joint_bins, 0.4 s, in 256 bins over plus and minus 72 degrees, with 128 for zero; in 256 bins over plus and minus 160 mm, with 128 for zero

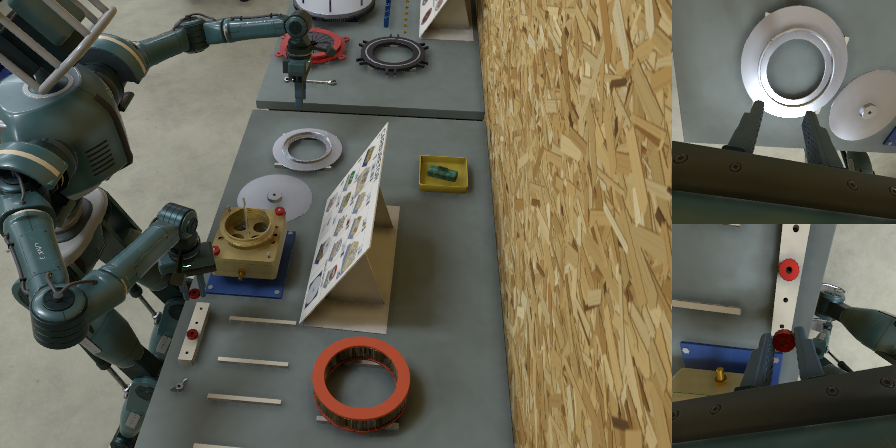R joints 83 58 -95 131 -101 84 -39, 333 -203 912, 0 0 -100, -93 -37 0, 24. L joints 56 69 -45 80 87 -99 8, 456 472 972, 0 -18 -98, 2 -98 18, 43. Torso joints 408. Base. Camera 769 -1126 2019, -10 72 -68, 99 12 -1

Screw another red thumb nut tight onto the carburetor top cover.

133 122 132 129 135 133 107 1 128 128 128 128 128 128 128 101 128 128 128 128
